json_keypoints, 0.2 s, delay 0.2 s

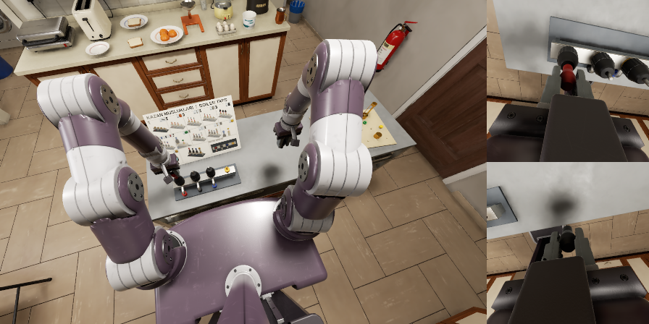R 373 -297 1067, 0 0 -100, 0 -100 0, 24. L 390 187 997, 0 0 -100, 1 -100 0, 24. Base. Camera 4 -18 1714, 45 -13 -89, -27 -96 0
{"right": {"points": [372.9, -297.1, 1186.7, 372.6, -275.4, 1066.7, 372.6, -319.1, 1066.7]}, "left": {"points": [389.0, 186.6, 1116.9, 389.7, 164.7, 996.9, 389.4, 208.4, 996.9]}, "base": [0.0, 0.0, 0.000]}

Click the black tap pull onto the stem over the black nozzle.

{"right": {"points": [372.7, -297.3, 1186.6, 372.7, -278.5, 1066.6, 372.6, -316.3, 1066.6]}, "left": {"points": [388.9, 186.0, 1117.2, 389.5, 167.2, 997.2, 389.2, 204.6, 997.2]}, "base": [0.0, 0.1, 0.000]}
